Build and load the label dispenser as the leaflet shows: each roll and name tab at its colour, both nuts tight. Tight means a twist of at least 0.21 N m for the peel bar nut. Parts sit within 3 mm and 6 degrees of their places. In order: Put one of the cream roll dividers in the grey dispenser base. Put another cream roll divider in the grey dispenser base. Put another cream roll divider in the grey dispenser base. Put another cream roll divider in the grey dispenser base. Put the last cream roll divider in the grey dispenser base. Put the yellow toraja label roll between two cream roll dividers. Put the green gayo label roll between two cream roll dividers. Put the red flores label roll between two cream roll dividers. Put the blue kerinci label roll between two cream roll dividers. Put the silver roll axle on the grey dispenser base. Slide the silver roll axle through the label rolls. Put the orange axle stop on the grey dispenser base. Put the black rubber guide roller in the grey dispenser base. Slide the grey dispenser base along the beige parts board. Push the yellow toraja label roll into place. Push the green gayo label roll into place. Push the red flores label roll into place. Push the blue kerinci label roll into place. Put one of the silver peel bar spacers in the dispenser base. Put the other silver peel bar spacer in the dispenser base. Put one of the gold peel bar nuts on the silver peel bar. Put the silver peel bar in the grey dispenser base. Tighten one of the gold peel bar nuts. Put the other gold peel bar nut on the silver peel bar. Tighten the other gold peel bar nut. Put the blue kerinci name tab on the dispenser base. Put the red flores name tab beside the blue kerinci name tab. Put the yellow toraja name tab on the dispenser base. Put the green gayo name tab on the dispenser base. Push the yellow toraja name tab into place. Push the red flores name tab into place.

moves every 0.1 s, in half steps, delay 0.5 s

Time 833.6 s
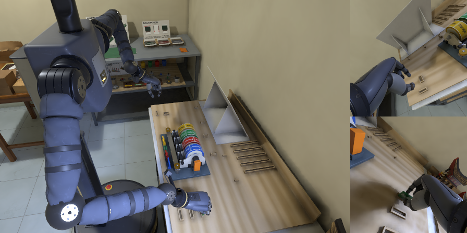C538 R525713370522598504596478517004t515533624i515562625m507544574r490540566l479539560e427639328 L471680529509600502402509482009t515470624i515436626m506456574r490460566l478461560e414586582

Rt501505497i501494497m500500499r500500499l500500499
Rt501510496i501490496m500500497r500500497l500500497
Rt501512496i502489496l501500497
Rm500500497r500500497
Rm500500497r500500497l501501497
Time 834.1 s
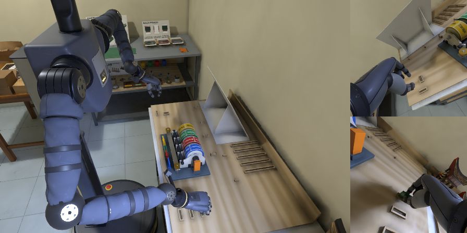C538 R525713370522598504596478517000t515538625i516556626m507544574r490540566l479539560e427639328 L471680529509600502402509482009t515470624i515436626m506456574r490460566l478461560e414586582

Rm500500497
Rm500500497r500500497l500500498
Rm500500497r500501497l500500498
hold
Rm500500497r500501498l500501498
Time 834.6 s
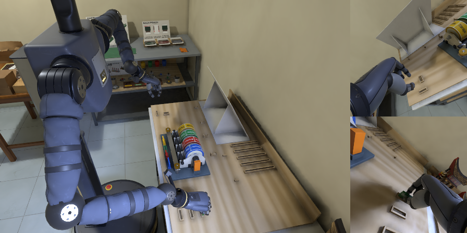C538 R525713369522598504596478517000t515539624i516555625m507544571r490540563l479539557e427639328 L471680529509600502402509482009t515470624i515436626m506456574r490460566l478461560e414586582

hold
hold
Rm500501498r500501499l500501499
hold
hold
R500498500r500501499
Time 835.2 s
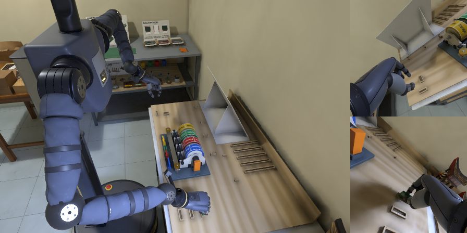C538 R525713370522598504596478517000t515539624i516555625m507544565r490541558l479540552e427639328 L471680529509600502402509482009t515470624i515436626m506456574r490460566l478461560e414586582

R500496500
R500492500
R500490500
R503488501
R503486501
R501482502
R498480501e502486488
R497480499
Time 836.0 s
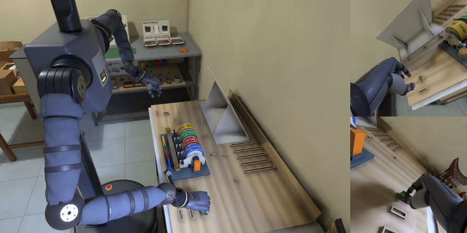C538 R525712370522598504596478517000t515539624i516555625m507545563r490543556l478541551e427638327 L471680529509600502402509482009t515470624i515436626m506456574r490460566l478461560e414586582

R499480498
R499482498
R499486498
hold
R500498500
